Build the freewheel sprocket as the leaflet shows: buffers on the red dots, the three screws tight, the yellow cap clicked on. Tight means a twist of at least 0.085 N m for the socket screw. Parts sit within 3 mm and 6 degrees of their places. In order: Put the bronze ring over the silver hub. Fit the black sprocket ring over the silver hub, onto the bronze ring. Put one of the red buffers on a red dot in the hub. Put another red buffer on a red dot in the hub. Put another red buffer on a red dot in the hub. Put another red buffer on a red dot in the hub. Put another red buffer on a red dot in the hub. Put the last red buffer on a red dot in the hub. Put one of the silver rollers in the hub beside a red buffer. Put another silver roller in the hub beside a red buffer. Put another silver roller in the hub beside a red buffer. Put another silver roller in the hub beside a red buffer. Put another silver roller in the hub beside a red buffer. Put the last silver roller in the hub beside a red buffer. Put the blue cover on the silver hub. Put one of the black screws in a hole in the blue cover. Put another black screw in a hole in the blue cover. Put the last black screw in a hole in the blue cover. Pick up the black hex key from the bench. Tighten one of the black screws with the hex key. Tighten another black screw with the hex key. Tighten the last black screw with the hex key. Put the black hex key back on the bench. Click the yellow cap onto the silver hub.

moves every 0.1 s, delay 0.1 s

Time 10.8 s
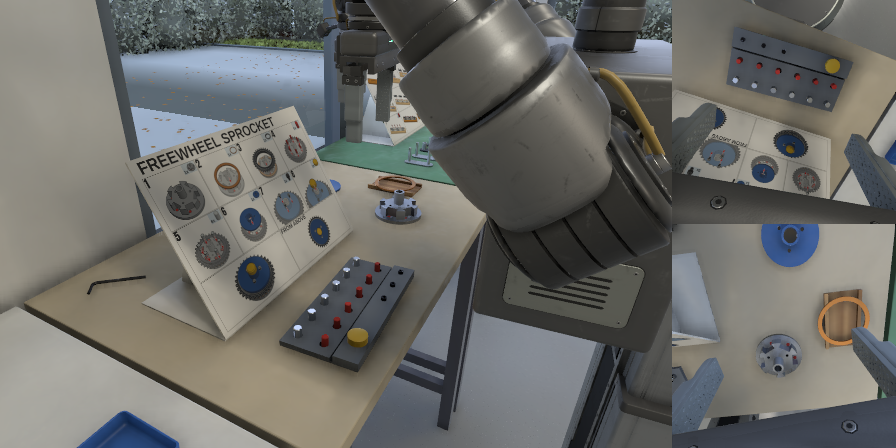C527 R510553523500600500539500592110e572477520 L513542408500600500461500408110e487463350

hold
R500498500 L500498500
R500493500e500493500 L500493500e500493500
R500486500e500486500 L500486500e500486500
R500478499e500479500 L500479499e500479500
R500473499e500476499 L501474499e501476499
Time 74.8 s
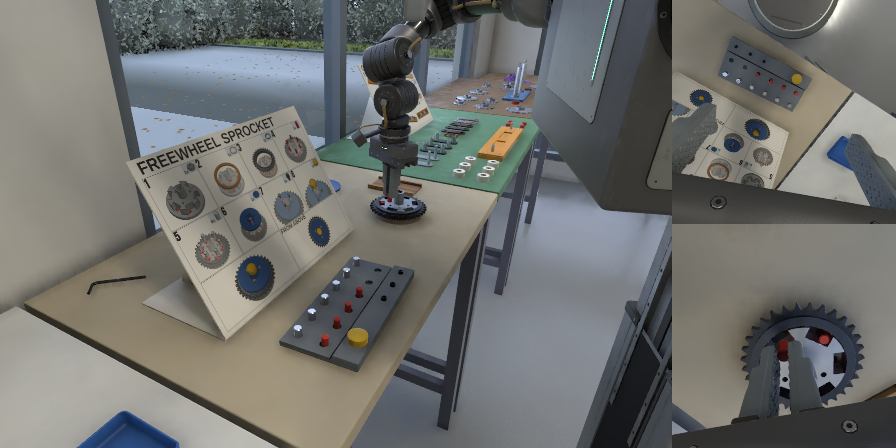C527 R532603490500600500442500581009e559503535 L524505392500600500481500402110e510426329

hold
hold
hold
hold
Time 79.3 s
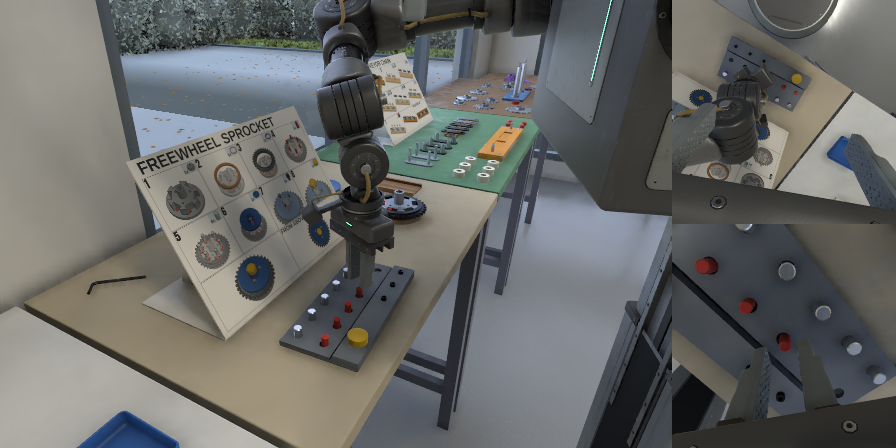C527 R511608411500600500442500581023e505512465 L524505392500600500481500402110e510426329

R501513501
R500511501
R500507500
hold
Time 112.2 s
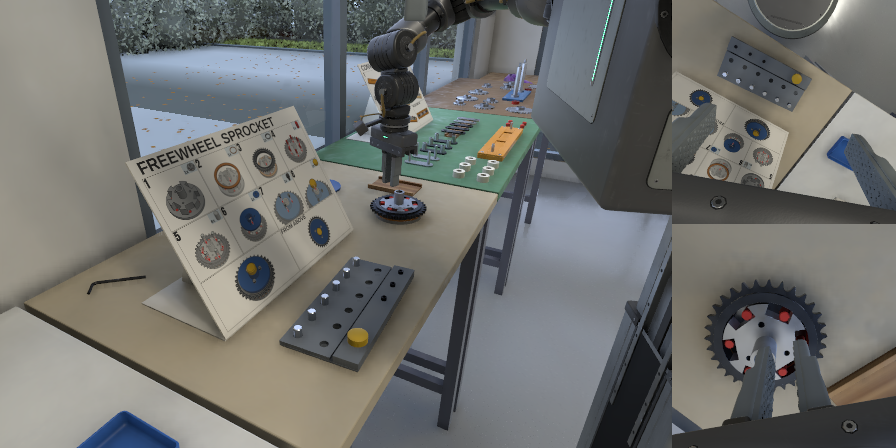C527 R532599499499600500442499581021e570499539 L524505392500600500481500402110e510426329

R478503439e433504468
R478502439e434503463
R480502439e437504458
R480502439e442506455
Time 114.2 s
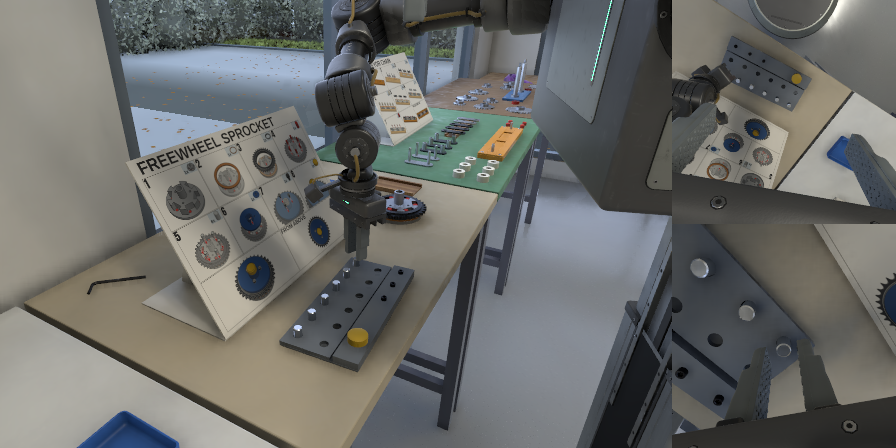C527 R510611436500600500442500581023e513512490 L524505391500600500481500402110e510426329

R500507500
hold
hold
R500500500500500500477
hold
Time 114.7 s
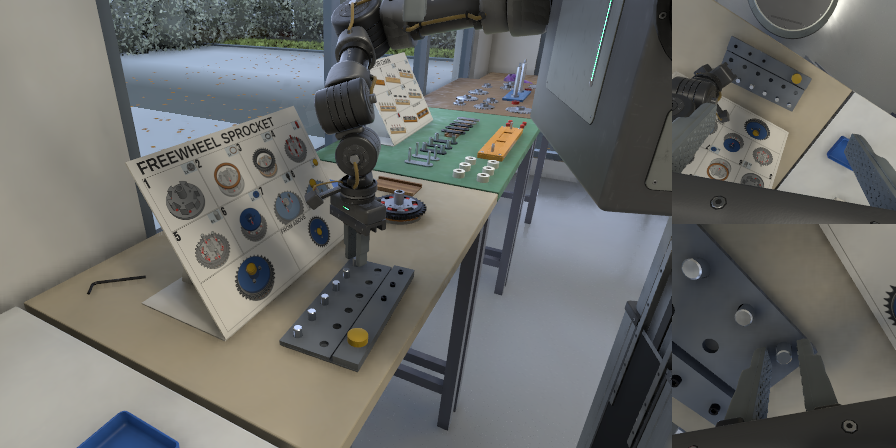C527 R510613436500600500442500581023e513514489 L523505391500600500481500402110e510426329

hold
hold
hold
hold
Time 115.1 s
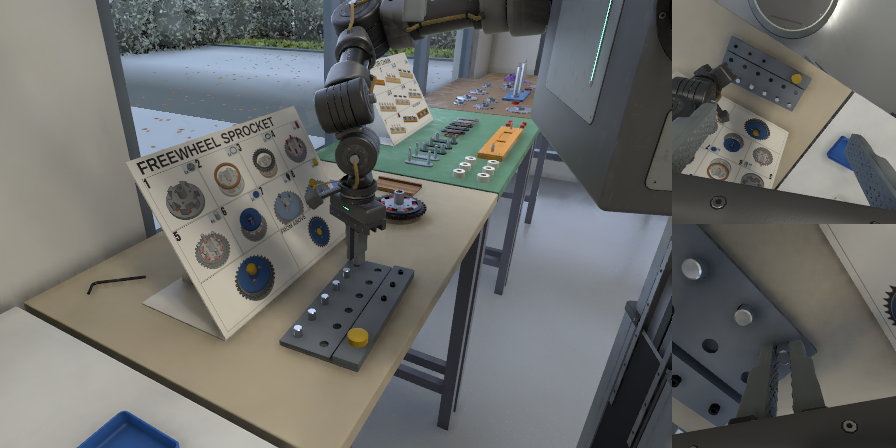C527 R510613436500600500442500581011e513514489 L523505392500600500481500402110e510426329

R501498500
R501489500
R501478503
R505473517
R510476532
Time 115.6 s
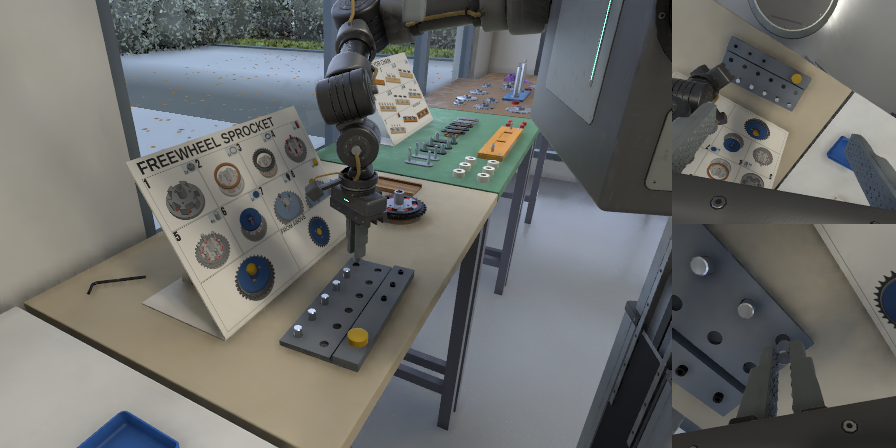C527 R510609437500600500442500581011e513511490 L523505392500600500481500402110e510426329

R515484547
R517492554e534489550
R518496558e540491550
R517497558e544490549
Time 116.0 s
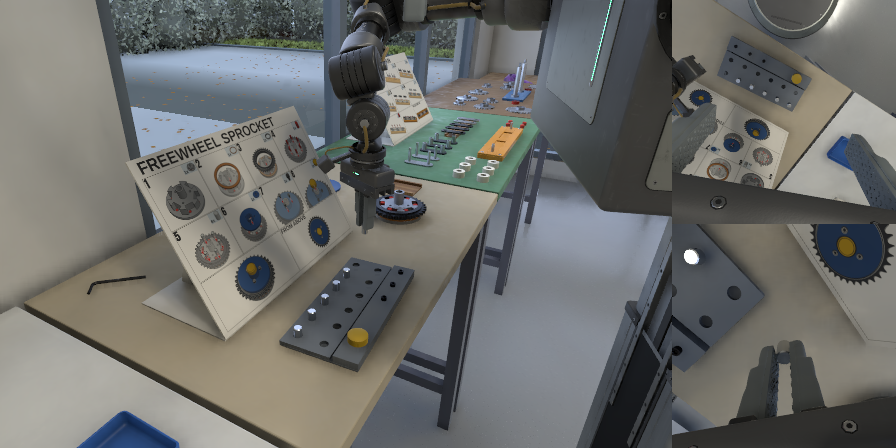C527 R515602452500600500442500581011e522505505 L523505391500600500481500402110e510426329

R517496557e549492547
R517496556e551493542
R518496557e554492539
R517497556
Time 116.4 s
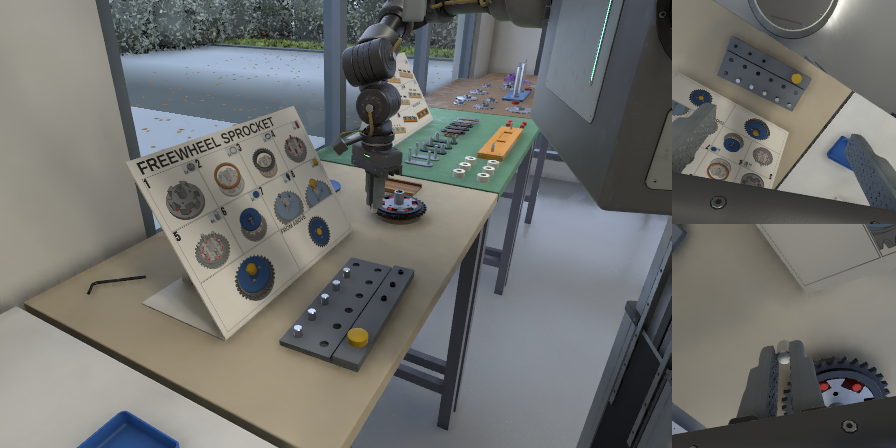C527 R521601474500600500442500581011e540502524 L523505391500600500481500402110e510426329

R516500551
R513505543
R508511527
R503515512
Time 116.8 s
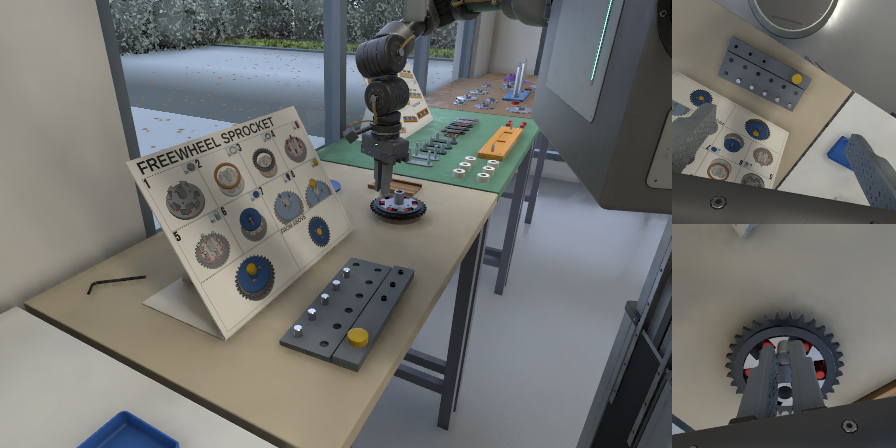C527 R527601494500600500442500581011e559501535 L524505392500600500481500402110e510426329

R501512502
hold
hold
hold
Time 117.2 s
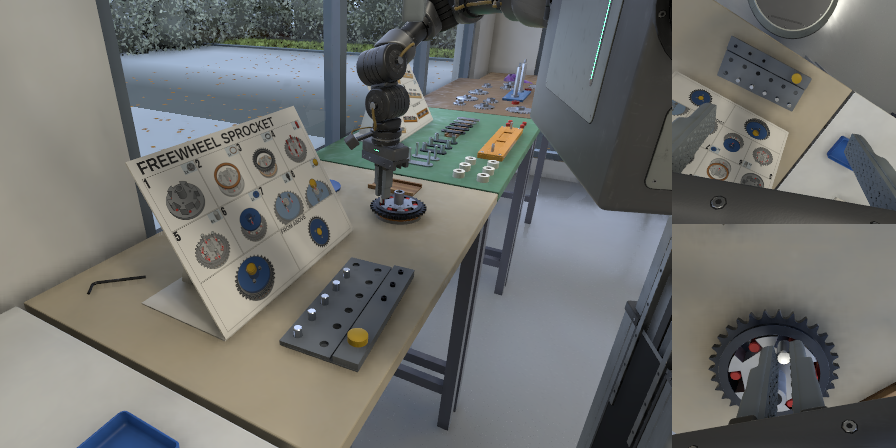C527 R528606497500600500442500581011e561503536 L523505391500600500481500402110e510426329

hold
hold
R499504499
R499509499
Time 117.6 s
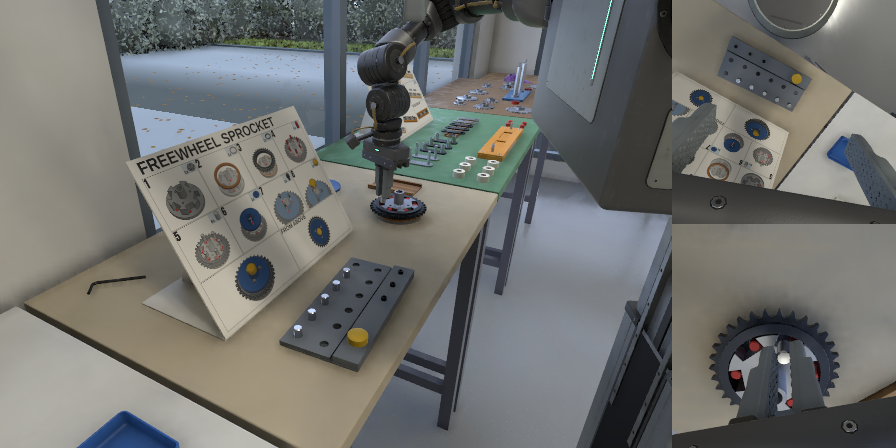C527 R528605497500600500442500581011e561503536 L524505392500600500481500402110e510426329

R499513499
R500512500
hold
R500503500
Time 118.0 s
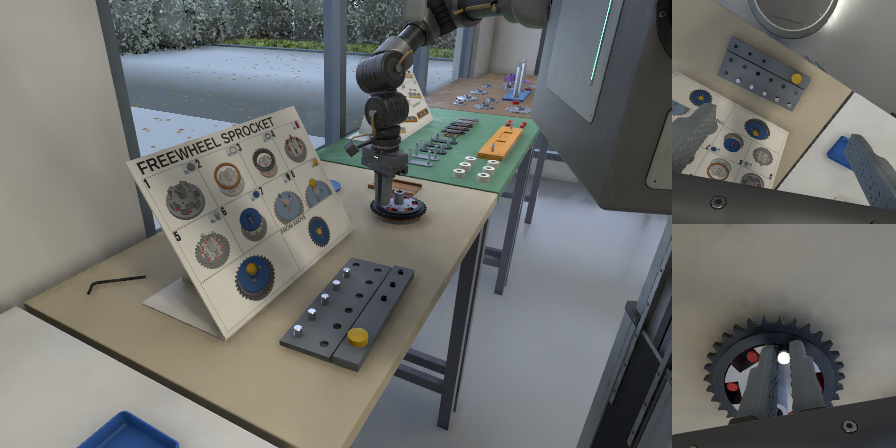C527 R528610496500600500442500581011e560505535 L523505392500600500481500402110e510426329

hold
hold
hold
R500500500500500500510
R500500500500500500506
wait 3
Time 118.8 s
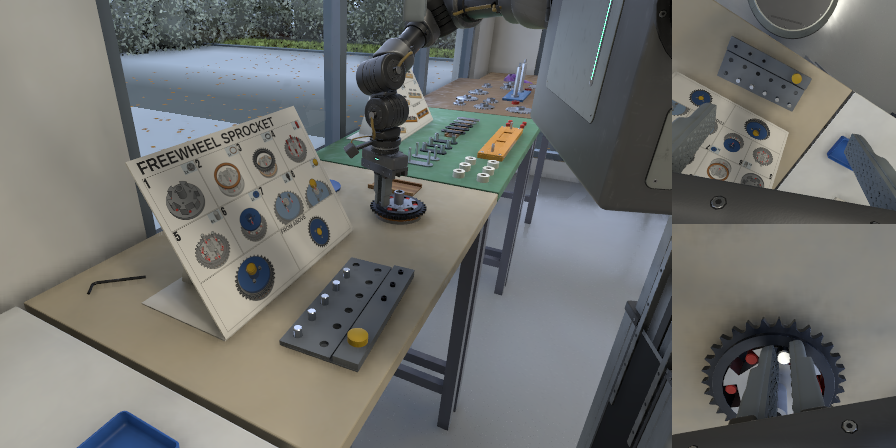C527 R528610497500600500442500581011e560506535 L523505392500600500481500402110e510426329

hold
hold
hold
R499495497
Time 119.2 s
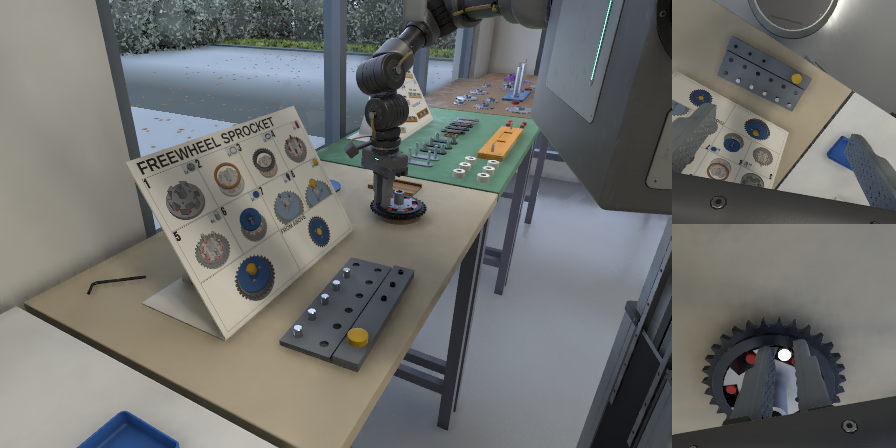C527 R528610496500600500442500581017e560506535 L523505392500600500481500402110e510426329

R498486492e493489498
R493483477500500500505e481490493
R487487459e463497482
R482494445e448503471
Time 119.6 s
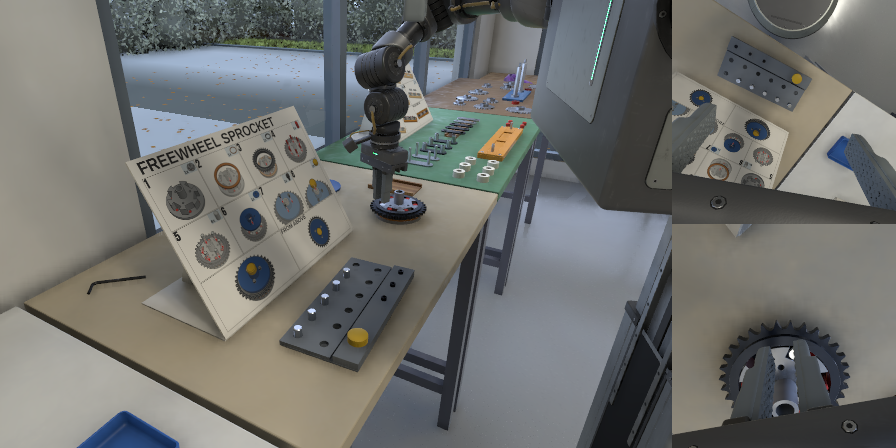C527 R526606491500600500442500581022e557503534 L524505392500600500481500402110e510426329

R479497439e442505463
R479498439e443505458
R480498439e447505455
R481498439e450505451
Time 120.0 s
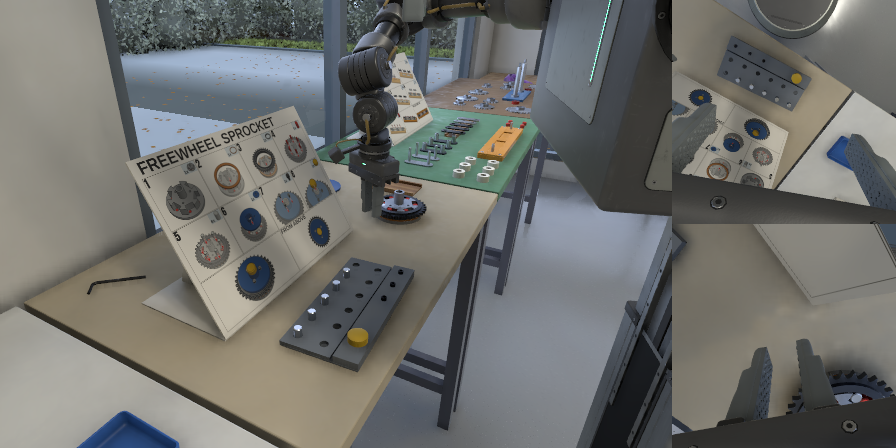C527 R519605469500600500442500581022e537505521 L523505391500600500481500402110e510426329

R481498439e454503449
R481498439e458503446
R481498439e463502446
R481499441e469504447
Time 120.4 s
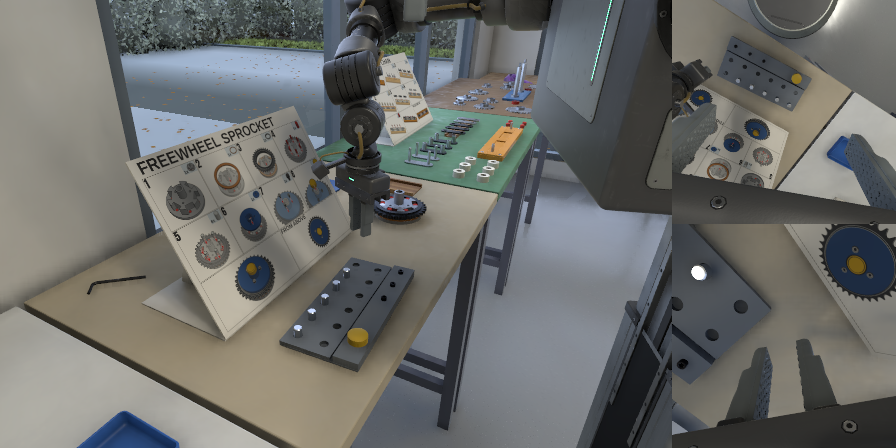C527 R512604446500600500442500581022e519506502 L524505392500600500481500402110e510426329

R483500447e475504449
R487505460e483506461
R492513476
R497515491
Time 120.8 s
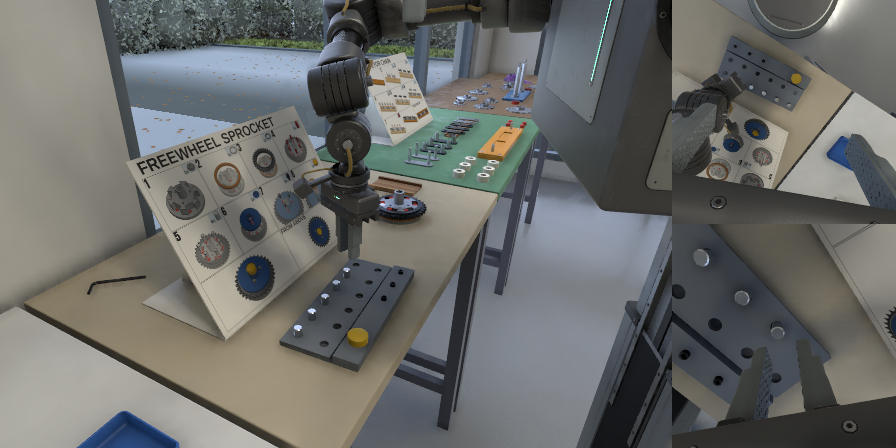C527 R506605427500600501442500581022e509508482 L523505391500600500481500402110e510426329

hold
hold
hold
hold
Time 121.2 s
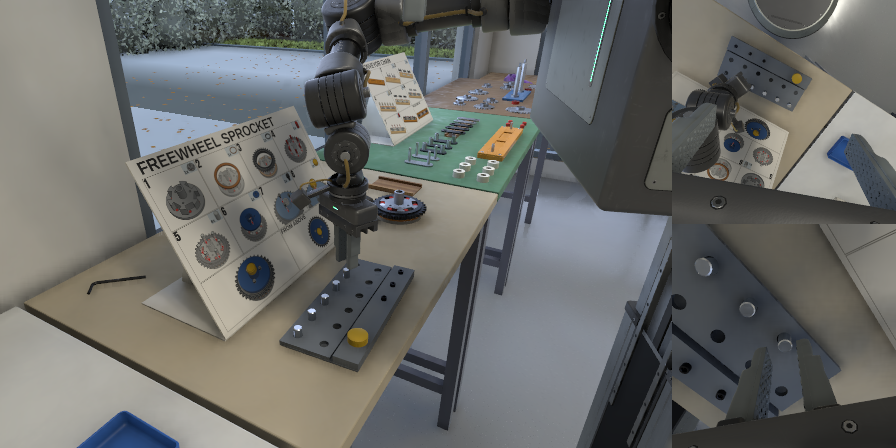C527 R506608426500600500442500581022e509511479 L523505392500600500481500402110e510426329

R500505500
R499510501
R500513501
R500511501
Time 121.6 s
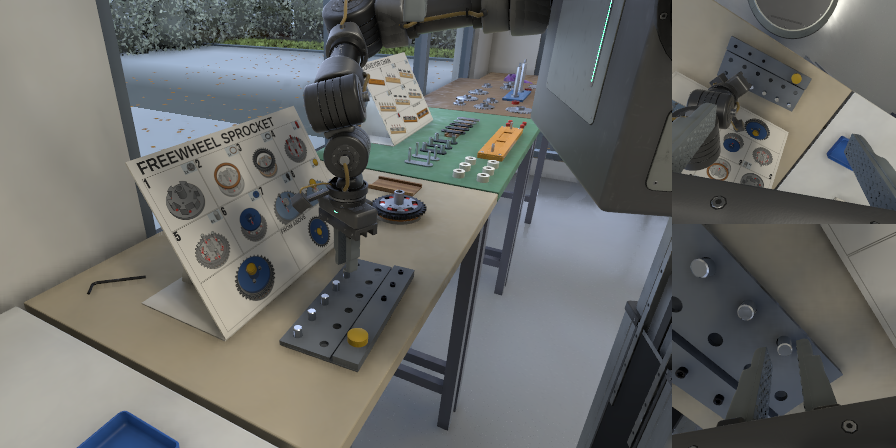C527 R505611426500600500442500581022e509512480 L524505391500600500481500402110e510426329

R500507500
R500503500
hold
R501500500500500500477
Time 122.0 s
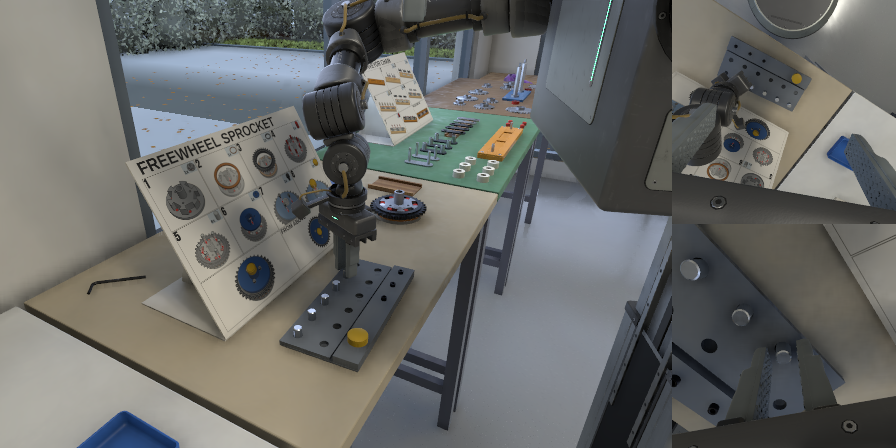C527 R505613427500600500442500581022e509515479 L523505392500600500481500402110e510426329

R500500500
hold
hold
R500498500
R501488501
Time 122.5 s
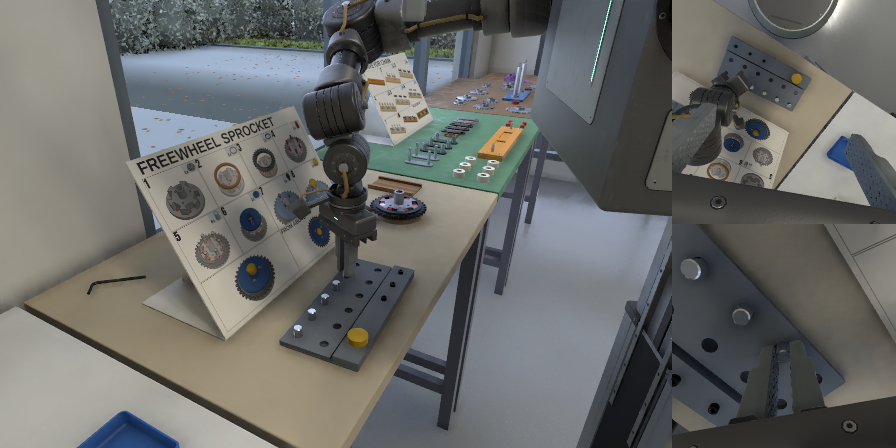C527 R505613427500600500442500581011e509515479 L523505392500600500481500402110e510426329

R502476504
R508473519
R516477535e513479537
R524486549e522486548
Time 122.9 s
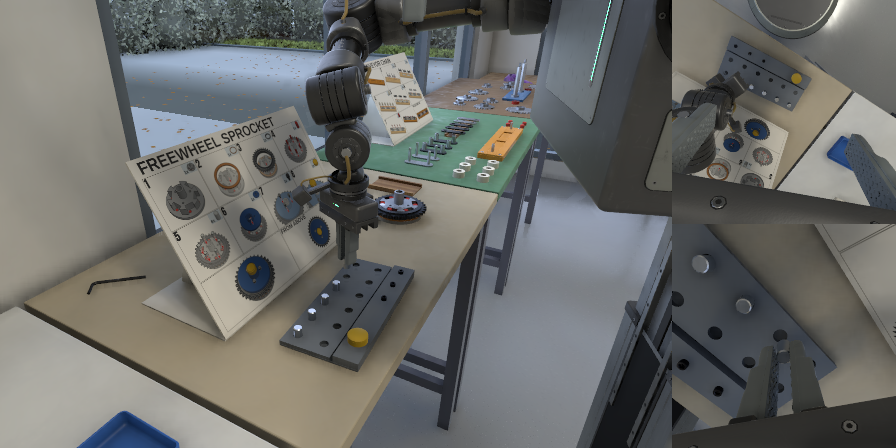C527 R506606429500600500442500581011e510510483 L523505391500600500481500402110e510426329

R527492555e528488553
R528496558
R527497558
R527496557
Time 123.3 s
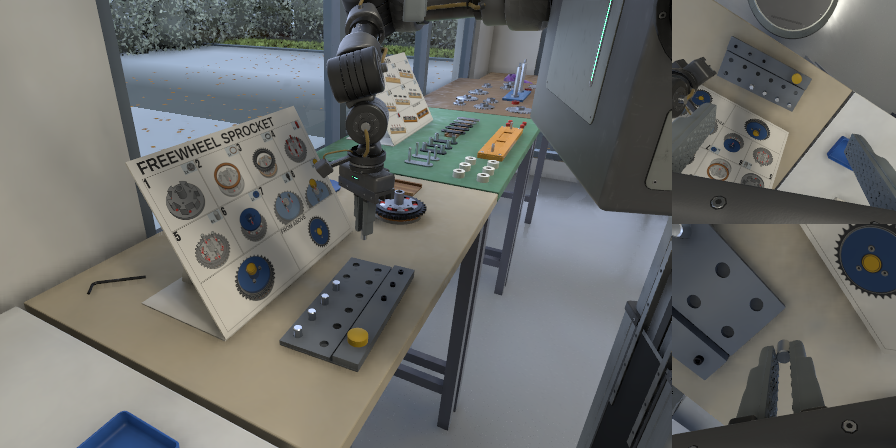C527 R516602449500600500442500581011e520505502 L524505392500600500481500402110e510426329

R527496557
R528496557e556492549
R527497557e560492545
R525500552e558494537
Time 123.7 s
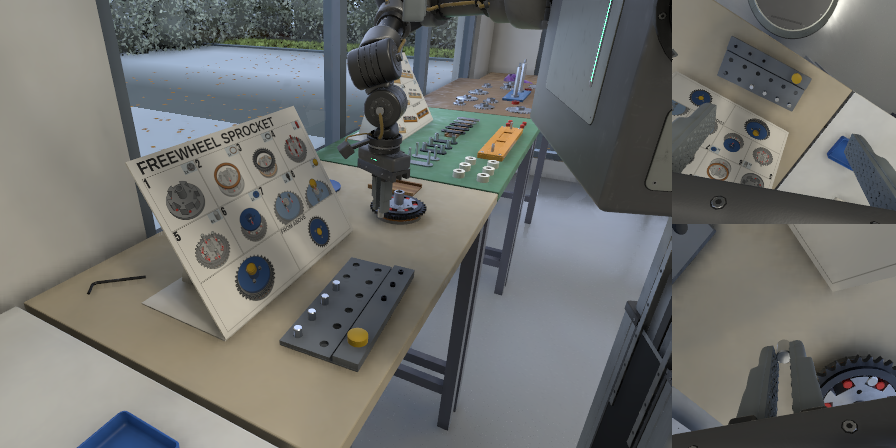C527 R526601471500600500442500581011e539503523 L523505391500600500481500402110e510426329

R521503545
R514510529
R507516515
R502513504
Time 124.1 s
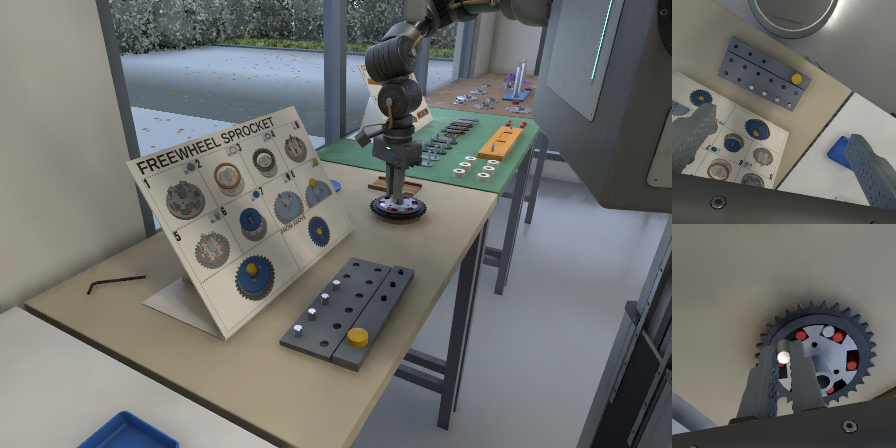C527 R533601487500600500442500581011e558502534 L524505392500600500481500402110e510426329

hold
hold
hold
hold
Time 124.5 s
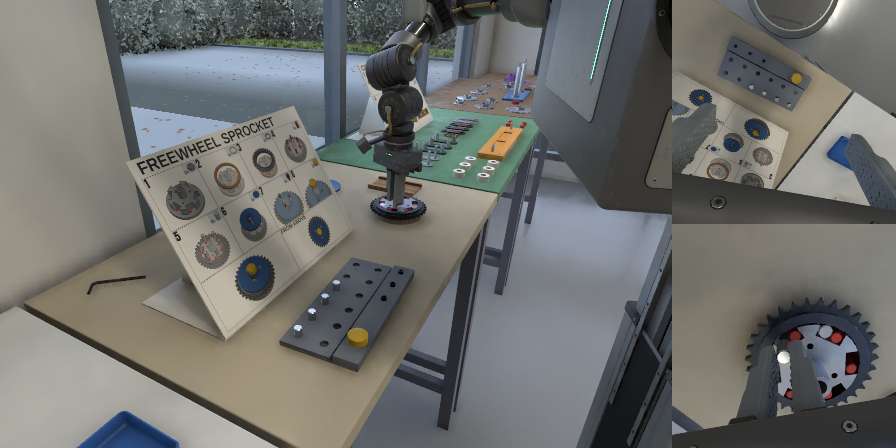C527 R534605489500600500442500581011e559504535 L523505391500600500481500402110e510426329

hold
R499505499
R499510499
R499513499
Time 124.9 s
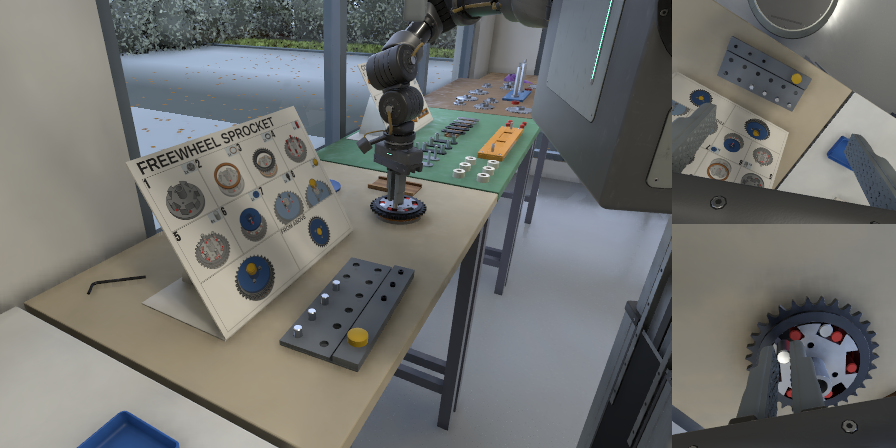C527 R534606489500600500442500581011e559504535 L524505392500600500481500402110e510426329

R499512500
R500508500
hold
hold
